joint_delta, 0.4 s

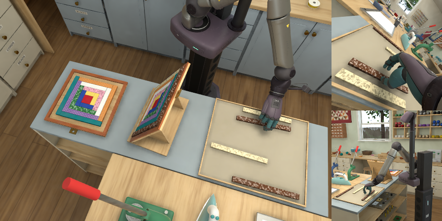R joints -94 50 -5 96 -78 39 130, 186 551 917, 17 9 -98, 87 45 19, 28, tips 15 27 124, 24 69 125, 6 70 125, -10 41 66, -21 39 59. Torso joints 745. Base. Camera 819 525 1894, -33 -31 -89, -70 72 1

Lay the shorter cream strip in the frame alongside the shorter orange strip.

R523461542515569502425502t500498501i500500500m500500501r500500499l500500500 B500500500
